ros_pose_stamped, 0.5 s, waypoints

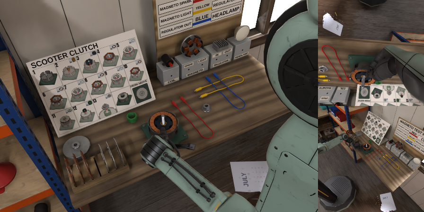R 535 -131 56, 70 -68 -22, -1 30 -95, 0, tips 20 48 149, 23 65 150, 8 54 76, -14 51 67. Camera 29 248 856, 56 -41 -72, -64 -76 -6
pose: {position: {x: 0.5347, y: -0.1305, z: 0.0564}, orientation: {x: -0.229, y: 0.748, z: -0.546, w: 0.302}}
gripper: {position: 0.0000}
thumb: {thumb_x: 0.0204, thumb_y: 0.0481, thumb_z: 0.1487}
index: {index_x: 0.0229, index_y: 0.0647, index_z: 0.1504}
middle: {middle_x: 0.0081, middle_y: 0.0541, middle_z: 0.0758}
ring: {ring_x: -0.0136, ring_y: 0.0515, ring_z: 0.0674}

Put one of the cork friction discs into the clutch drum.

pose: {position: {x: 0.5379, y: -0.1316, z: 0.0804}, orientation: {x: -0.231, y: 0.748, z: -0.545, w: 0.300}}
thumb: {thumb_x: 0.0235, thumb_y: 0.0624, thumb_z: 0.1434}
index: {index_x: 0.0250, index_y: 0.0511, index_z: 0.1448}
middle: {middle_x: 0.0081, middle_y: 0.0533, middle_z: 0.0764}
ring: {ring_x: -0.0136, ring_y: 0.0511, ring_z: 0.0676}
